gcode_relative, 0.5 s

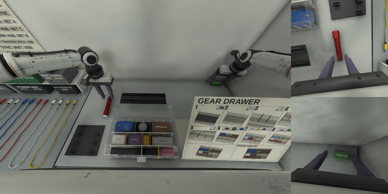R 665 -507 31, 35 -4 -93, -11 -99 0, 100. L 513 230 51, 0 0 -100, 0 100 0, 42. Base. Head 0 52. Camera 146 0 516, 62 0 -79, 0 -100 0

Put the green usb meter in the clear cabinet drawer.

T1 G91 G1 X3.5 Y-0.6 Z-9.7
